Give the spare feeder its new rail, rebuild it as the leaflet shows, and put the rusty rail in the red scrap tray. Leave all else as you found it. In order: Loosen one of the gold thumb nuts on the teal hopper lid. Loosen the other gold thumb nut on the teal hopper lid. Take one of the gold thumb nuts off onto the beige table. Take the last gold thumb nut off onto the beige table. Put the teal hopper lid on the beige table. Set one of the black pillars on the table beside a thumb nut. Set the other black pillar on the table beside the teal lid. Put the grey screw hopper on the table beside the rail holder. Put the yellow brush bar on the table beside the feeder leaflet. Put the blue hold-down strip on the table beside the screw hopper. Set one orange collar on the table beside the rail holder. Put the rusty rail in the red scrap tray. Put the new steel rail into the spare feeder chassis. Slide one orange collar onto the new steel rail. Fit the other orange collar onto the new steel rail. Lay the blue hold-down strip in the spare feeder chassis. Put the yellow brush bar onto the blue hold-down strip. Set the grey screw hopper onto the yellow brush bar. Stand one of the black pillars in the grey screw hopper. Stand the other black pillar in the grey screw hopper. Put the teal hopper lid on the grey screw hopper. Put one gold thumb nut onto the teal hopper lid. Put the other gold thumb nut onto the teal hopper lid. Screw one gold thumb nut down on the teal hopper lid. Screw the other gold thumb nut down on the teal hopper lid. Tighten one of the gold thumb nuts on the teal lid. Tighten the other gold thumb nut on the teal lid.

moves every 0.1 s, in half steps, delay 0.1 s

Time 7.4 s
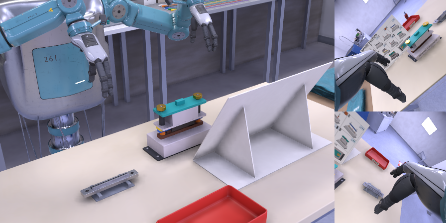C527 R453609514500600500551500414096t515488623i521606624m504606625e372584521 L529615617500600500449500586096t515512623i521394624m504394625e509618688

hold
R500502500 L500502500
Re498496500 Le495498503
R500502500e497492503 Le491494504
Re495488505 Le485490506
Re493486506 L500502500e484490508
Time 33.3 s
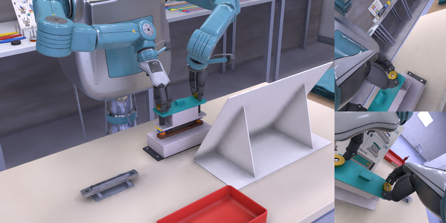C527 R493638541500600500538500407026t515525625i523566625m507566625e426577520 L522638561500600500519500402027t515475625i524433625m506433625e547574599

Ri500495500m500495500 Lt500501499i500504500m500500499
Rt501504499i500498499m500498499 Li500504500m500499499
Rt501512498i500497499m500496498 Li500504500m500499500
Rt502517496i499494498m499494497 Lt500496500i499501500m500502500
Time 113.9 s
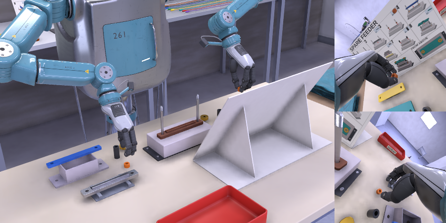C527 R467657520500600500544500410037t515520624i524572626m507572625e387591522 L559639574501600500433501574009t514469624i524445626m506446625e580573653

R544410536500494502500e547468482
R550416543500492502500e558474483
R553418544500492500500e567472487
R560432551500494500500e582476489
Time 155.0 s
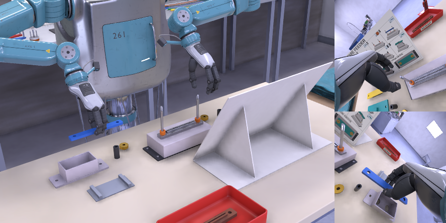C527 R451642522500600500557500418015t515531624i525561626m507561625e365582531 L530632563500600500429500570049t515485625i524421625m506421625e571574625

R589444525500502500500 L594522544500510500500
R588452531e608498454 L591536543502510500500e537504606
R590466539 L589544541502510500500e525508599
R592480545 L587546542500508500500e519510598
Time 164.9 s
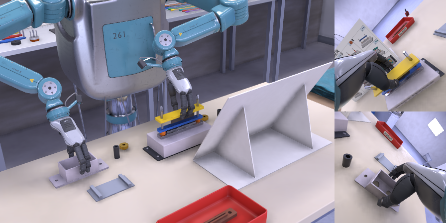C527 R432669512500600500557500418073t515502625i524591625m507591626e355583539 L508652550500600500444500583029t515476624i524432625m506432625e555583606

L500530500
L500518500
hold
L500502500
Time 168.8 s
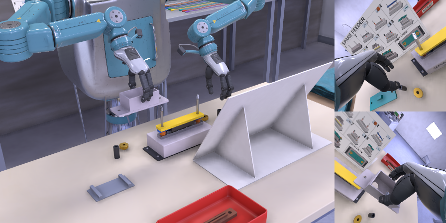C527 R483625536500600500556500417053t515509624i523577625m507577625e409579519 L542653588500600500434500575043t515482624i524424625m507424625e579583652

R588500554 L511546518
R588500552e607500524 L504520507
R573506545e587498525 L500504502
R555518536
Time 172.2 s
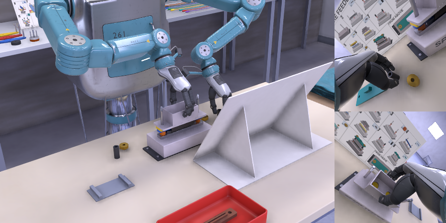C527 R508647550500600500556500417055t515508624i524578625m507578626e435592528 L543671590500600500433500574023t515472624i524435625m507434625e577591652

Rt500499500i500503500m500503500 Lt500497500i500505500m500505500
Rt500498500i500503500m500503500 Lt500496500i500506500m500505500
Rt500495500i500508500m500508500 Li500505500m500505500
Rt500497500 Lt500497500i500505500m500505500
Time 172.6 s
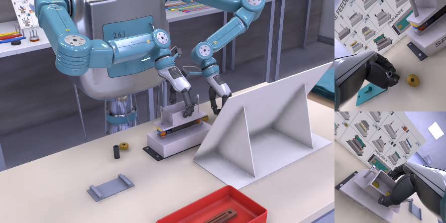C527 R508647550500600500556500417060t515506624i524581625m507581626e435592528 L543671590500600500433500574014t515469624i524441626m507439625e577591652

Rt500499500 Lt500501500i500501499m500505500
Rt500502500i500502500 Lt500497499i499503499m500501499
Lt501490497i499504498m500502498
Lt501486497i499505499m499503498
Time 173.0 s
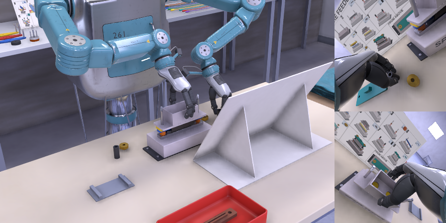C527 R508647550500600500556500417068t515504624i524587625m507587625e435592528 L544671590500600500433500574013t515470624i524443625m507442625e577591652

R500482500 L500490500t501488497
R500452500 L500470500i499506498m499505498
R490432494500502500500 L500446498e507470502
R474428486 L497426497e509458502
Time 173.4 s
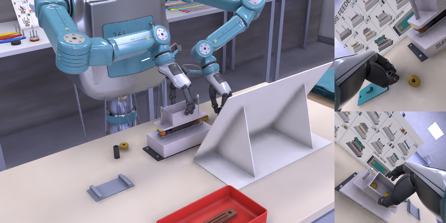C527 R508640550500600500556500417067t515505624i524587626m507587625e435588526 L544667590500600500433500574010t516467624i524443626m506441625e578587653

R452448473500504500500 L492414485t501489497
R428476459e425478472 L484410469t501488496i498507497m500506497
R411496450500506502500e402486471 L474414453t501487495
R404502448500506502500e394492480 L469418444t501486495i498508497m500507497
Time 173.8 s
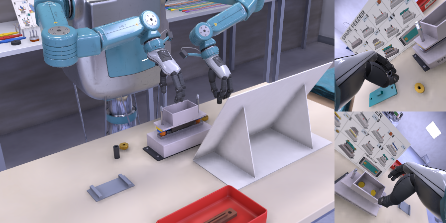C527 R496631543501600500553499415067t515505624i524587626m507587625e420583521 L541648586500600499433500574009t515467624i524444625m506441625e579578648

R408516453500506502500e392502488 L466422441
R413536465500506500500e397512500 L466424439
R417554476500508500500e407520507 L457438435
R422570485500508500500e419528514 L445458431
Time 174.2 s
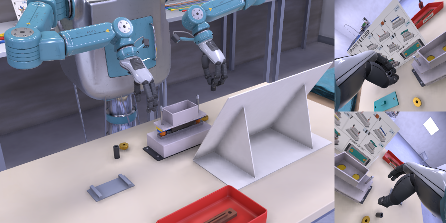C527 R476636535501600500549500413067t515505624i524587626m507587625e398585520 L534632573500600500433500574009t515467624i524444625m506442625e575570632

R430578491500506500500e426530519 L443482438
R432578493500506502500e431528522 L453506452
R441574494e443522521 L470516471
R460568496500504500500
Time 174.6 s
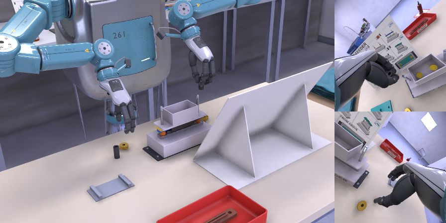C527 R461653532500600500545500411067t515505624i524587626m507587625e383591524 L523630561500600500433500574009t515467624i524444625m506442625e567570618

R479548497
R492522500
L500502500
hold
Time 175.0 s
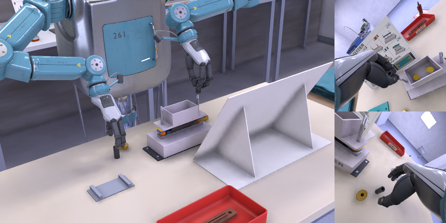C527 R457661532500600500544500410067t515505624i524587626m507587625e381593526 L522630561500600500433500574009t515467624i524444625m506442625e567571618

hold
hold
Rt500506500i500495500m500494500 L498502500
R500502500t500511500i500489500m500489500 L496506501
Rt500512500i500489500m500488500 L496510501
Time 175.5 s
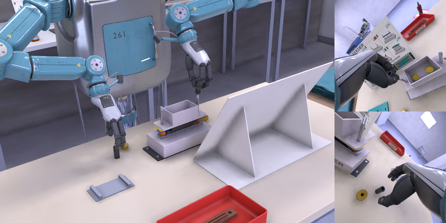C527 R457661532500600500544500410058t515510624i524583626m507583626e381593526 L522631561500600500433500574009t515467624i524444625m506442625e567571618

R500504500t500511500i500488500m500488500 L498512500
R502516500t500509500i500495500m500494500 L500512500
R502532500t500502500i500495500m500495500 L500512500
R500538502t500503500
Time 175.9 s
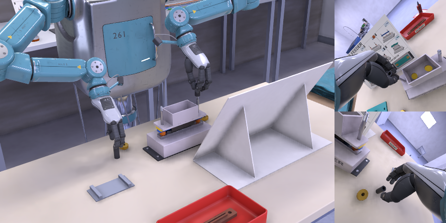C527 R457665532500600500544500410036t515521625i524573626m507572626e381595526 L521634561500600500433500574009t515467624i524444625m506442625e566573617

R500536500t500501500
R500528500t500507499i500496499m500496499 L500500500
R500518500t500501500i500499500m500500499
R500508500t500501500m500501500
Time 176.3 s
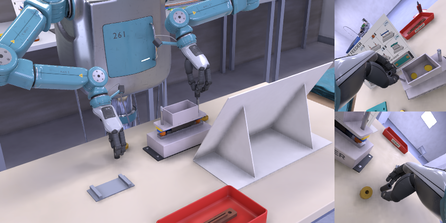C527 R457671532500600500544500410029t515525624i524569625m507568625e382598527 L521634561500600500433500574009t515467624i524444625m506442625e566573617

hold
hold
L500526500
L500550500
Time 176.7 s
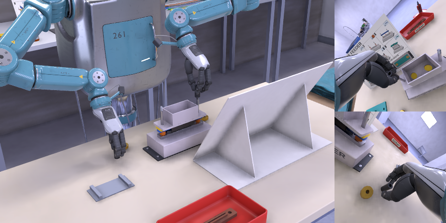C527 R457671532500600500544500410031t515524624i524570626m507570625e382598527 L521636561500600500433500574009t515467624i524444625m506442625e566574617

L500560500e492528494
L500554500
L500538500
L500520500
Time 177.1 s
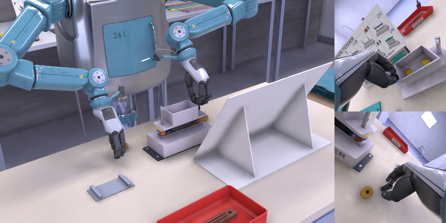C527 R457671532500600500544500410032t515524624i524570626m507570625e382598527 L521647561500600500433500574009t515467624i524444625m506442625e565580617

L500506500
L500502500
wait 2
Rt500505500i500494500m500495500 Lt501493498i499504499m500503499
Lt500499500i500501500m500501500
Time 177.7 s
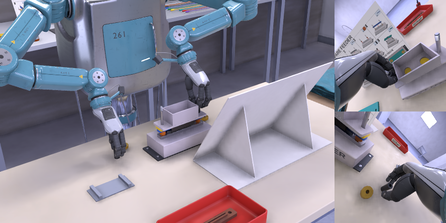C527 R457671532500600500544500410031t515524624i524570626m507570625e382598527 L521648561500600500433500574009t515467624i524444625m506442625e565580617

Rt500505500i500494500m500495500 Lt500501500i500499500m500499500
Rt500504500i500494500m500495500 Lt500501500i500498500m500498500
Rt500504500i500494500m500495500 Lt500502500i500497500m500497500
Rt500504500i500494500m500495500 Lt500502500i500497500m500497500
